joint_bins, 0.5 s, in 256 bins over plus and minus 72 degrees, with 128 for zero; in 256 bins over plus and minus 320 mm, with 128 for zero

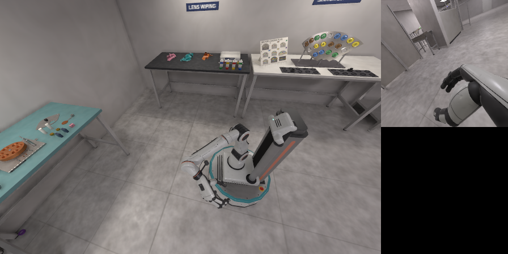R joints -38 10 92 11 125 -82, 224 404 749, -80 -17 -57, -13 99 -10, 60, tips 22 26 177, 33 107 178, 9 107 178, -14 57 94, -30 56 85. Torso joints 10. Base. Camera 349 668 1618, 15 -67 -73, -99 -15 -6

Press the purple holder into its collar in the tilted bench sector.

128 128 128 128 128 128 112 128 128 128 128 128 128 128 128 128 128 128 128 128 128 128 128 166 131 132
